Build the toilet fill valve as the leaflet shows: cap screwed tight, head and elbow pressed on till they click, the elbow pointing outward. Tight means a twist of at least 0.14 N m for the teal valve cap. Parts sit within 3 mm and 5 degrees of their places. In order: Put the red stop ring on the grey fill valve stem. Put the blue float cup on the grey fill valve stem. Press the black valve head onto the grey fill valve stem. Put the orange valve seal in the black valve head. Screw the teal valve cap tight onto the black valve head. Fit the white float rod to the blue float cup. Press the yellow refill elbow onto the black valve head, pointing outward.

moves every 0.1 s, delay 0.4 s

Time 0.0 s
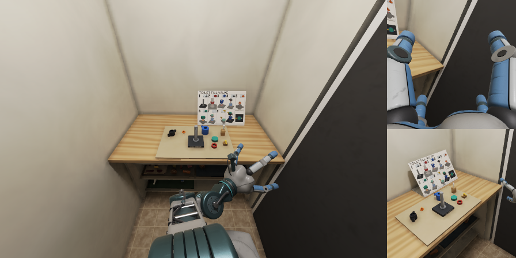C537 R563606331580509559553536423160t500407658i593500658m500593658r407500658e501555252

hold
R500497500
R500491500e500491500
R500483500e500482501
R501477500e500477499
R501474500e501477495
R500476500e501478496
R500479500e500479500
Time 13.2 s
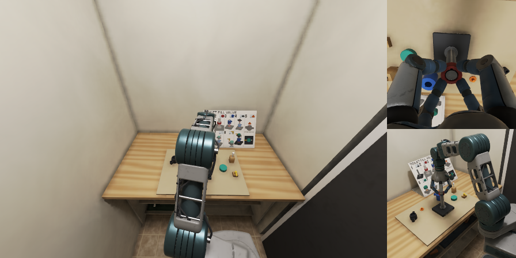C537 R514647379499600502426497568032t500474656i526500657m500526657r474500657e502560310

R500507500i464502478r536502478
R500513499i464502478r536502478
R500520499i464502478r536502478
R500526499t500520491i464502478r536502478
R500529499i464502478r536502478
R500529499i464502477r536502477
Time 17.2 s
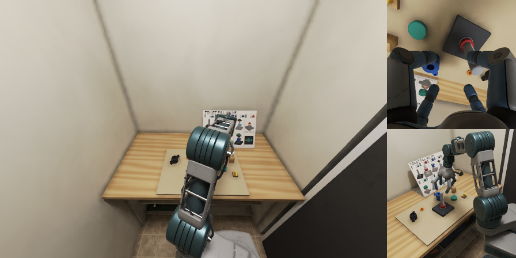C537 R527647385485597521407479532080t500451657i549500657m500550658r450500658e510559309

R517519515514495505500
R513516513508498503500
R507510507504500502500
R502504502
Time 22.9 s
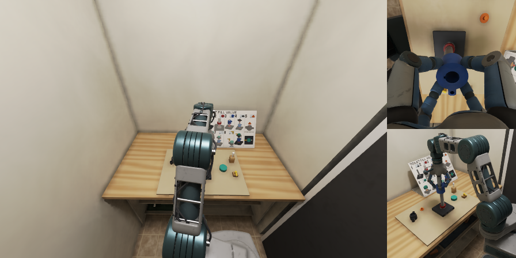C537 R514636380502600501571498570050t500466656i536500657m500535657r467500657e501562309

R501499499499500501500i463502482m499462480r536502481
R501498497i463502482m499462480r536502481
R501499497i463502482m498462480r536502481
R500501499i463502482m498462480r536502481
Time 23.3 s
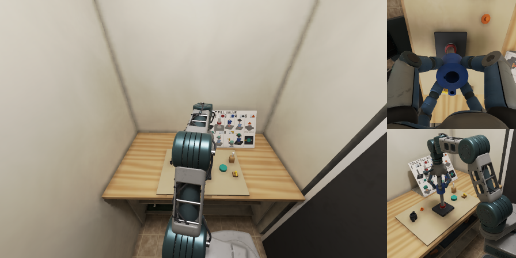C537 R514636379502600501571498570050t500466656i536500657m500535657r467500657e500561308

R500503500i463502481m498462480r536502481
R500505500i463502481m498462480r536502481
R500505500i463502481m498462480r536502481
R500505500i463502482m498462480r536502481
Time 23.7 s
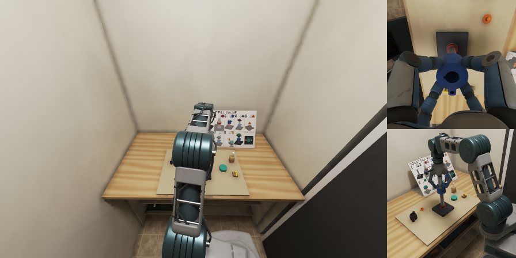C537 R514636378501600500571499570050t500466656i536500657m500535657r467500657e500561308

R500506500500501500500i463502481m498462480r536502481
R500506500i463502481m498462480r536502481
R500506500i463502481m498462480r536502481
R500505500i463502481m498462480r536502481
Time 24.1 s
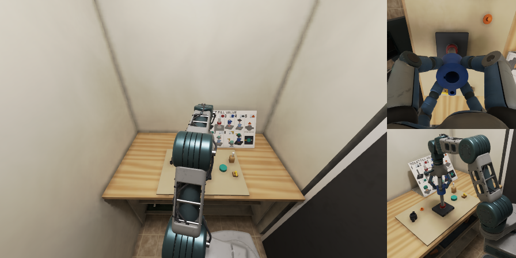C537 R514638379501600500571499570050t500466656i536500657m500535657r467500657e501561308

R500503500i463503482m498462480r536503481
Ri463503482m498462480r536503481
Ri463503482m498462480r536503481
Ri463503482m498462480r536503481
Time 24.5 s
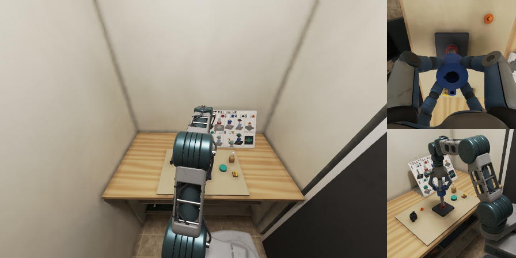C537 R514640379501600500572499570050t500466656i536500657m500535657r467500657e501562309

R500501499i464503482m498462480r536503481
R500505499i464503482m498462480r536503481
R500511500i464503482m498462480r536503481
R500519500i464503482m498462480r536503481e500507503
R500524500i464503482m498462480r536503481
R500526499i464503482m497462480r536503481
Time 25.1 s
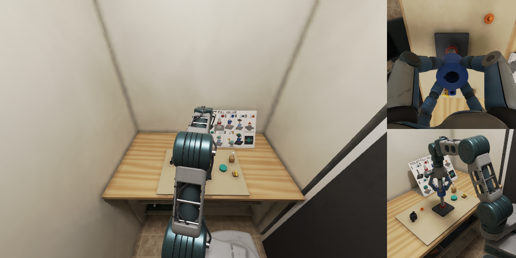C537 R514641379501600500572499570050t500466656i536500657m500535657r467500657e501562309

R500527500t500522491i464503482m497462480r536503481
R500526500i464503482m497462480r536503481
R500523499i464503482m497462479r536503481
R500517499i464503482m497462479r536503481
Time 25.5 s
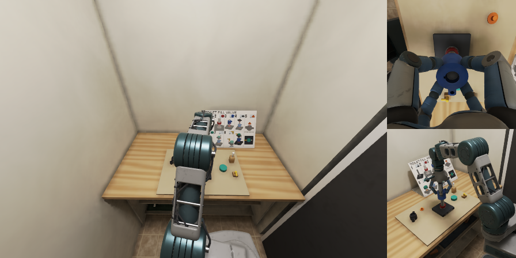C537 R514649379501600500572499570050t500466656i536500657m500535657r467500657e501564310

R500512500i464503482m497462479r536503481
Ri464503482m497462480r536503481
Ri464503482m497462480r536503480
R500500499i464503482m497462480r536503480
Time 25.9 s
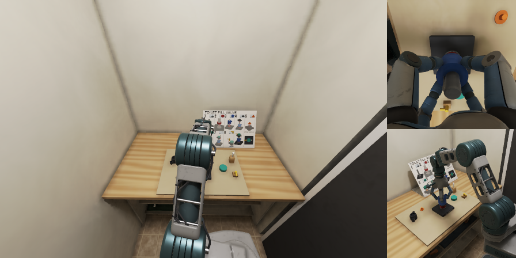C537 R514660379501600500572499570050t500466656i536500657m500535657r467500657e501567313

Ri464503482m497462480r536503480
Rt500517494i472503488m498471487r528503487
Rt500506498i490501497m499489497r510501497
Rt500499500i501500500m500501500r499500500
Rt500497500i503500500m500503500r497500500
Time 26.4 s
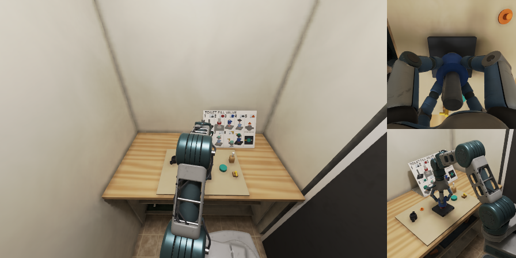C537 R514663378501600500572499570050t500466656i536500657m500535657r467500657e501567314

Rt500495500i505500500m500505500r495500500
Rt500488501i510500500m500510500r487500500
Rt500490501i509500500m500510500r489500500
Rt500494501i505500500m500506500
Rr498500500
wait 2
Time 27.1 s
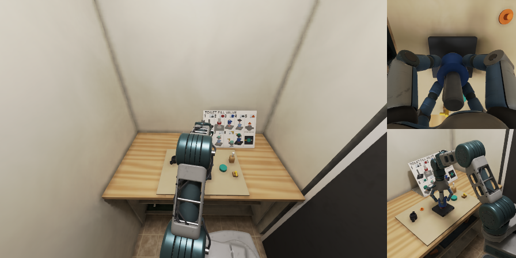C537 R514663378501600500572499570063t500460657i542500657m500541658r461500657e501567314

hold
R500486500
R500470500t500497500i502500500m500502500r497500500
R500455500500503500500
R498449501501507501500
R483459503505512502500
